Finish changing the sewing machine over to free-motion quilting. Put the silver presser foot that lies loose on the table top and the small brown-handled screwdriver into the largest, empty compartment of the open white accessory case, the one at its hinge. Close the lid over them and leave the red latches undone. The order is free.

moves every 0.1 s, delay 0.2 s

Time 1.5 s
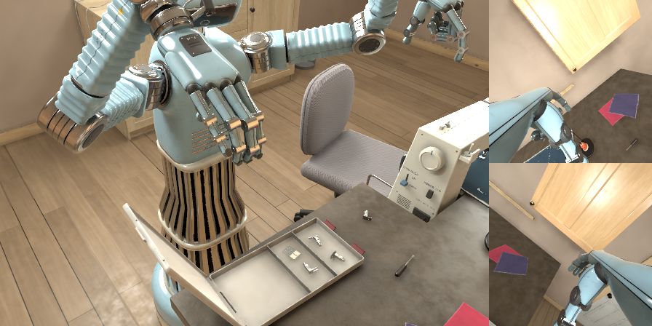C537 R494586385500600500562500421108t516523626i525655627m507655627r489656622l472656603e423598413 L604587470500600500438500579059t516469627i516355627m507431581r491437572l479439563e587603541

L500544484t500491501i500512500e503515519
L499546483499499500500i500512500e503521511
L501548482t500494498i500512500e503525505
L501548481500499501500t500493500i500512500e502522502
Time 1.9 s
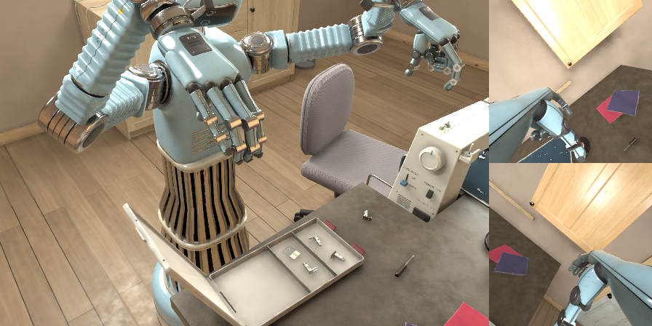C537 R494585385500600500562500421108t516523626i525655627m507655627r489656622l472656603e424598413 L604606463501600500436500577042t516459628i516370627m507431581r491437572l479439563e588609548

L500547482500498501500t500488500i500512500e502524500
L500547483499498500500t500488500i500505500e501528495
R500500500 L501548482t500488499i500505500e500530494
L501546482500499500500t500488499i500504500
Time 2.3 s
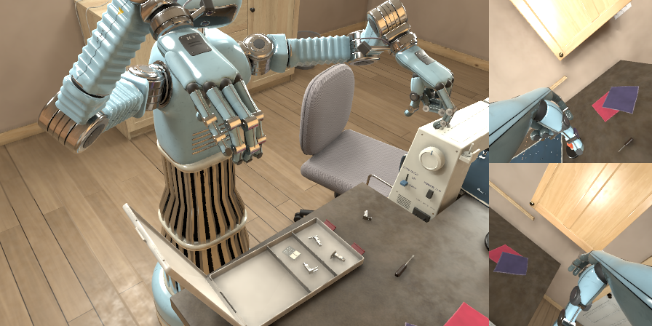C537 R494586385500600500562500421108t516523626i525655627m507655627r489656622l472656603e424598413 L605627455500600500434500576024t517448628i516384627m507431581r491437572l479439563e589620548

L500548483500498500500t499499500i500502500
L500547482t499496500i501509499m500501498r499500498l501500498
L500547482500499500500t499498500i500501500m500501500r499500500l501500500
L501547483500498500500t499492499i501507499m501501498r500500498l501500499
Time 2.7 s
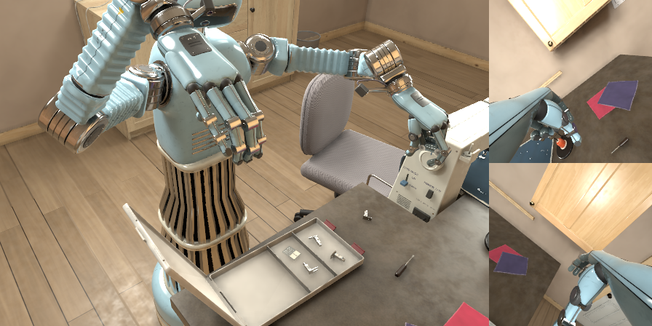C537 R494585385500600500562500421108t516523626i525655627m507655627r489656622l472656603e424598413 L605648446500600500433500574015t517441628i516388627m507431581r491437571l479439562e588632544

L501547482t499499500i499497501m501500500r500500501l501500501
L500547482499498499500t499496499
L500548482
L501547482500499499500i500498500
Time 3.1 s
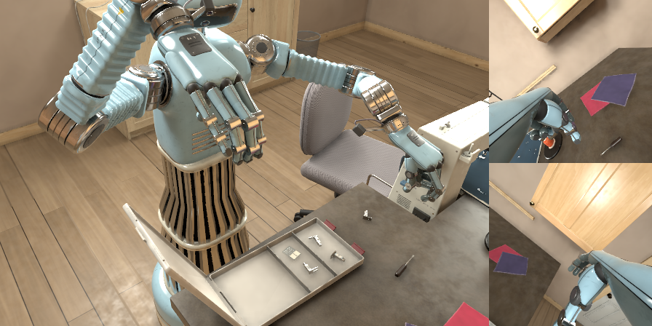C537 R494585385500600500562500421108t516523626i525655627m507655627r489656622l472656603e424598413 L606669438499600500431499572010t518437627i516390628m507431581r491437571l480439563e585643539

L501546483500498500500m500501500
L501543484
L500535487499499499500e491514490
L500524491499499499500
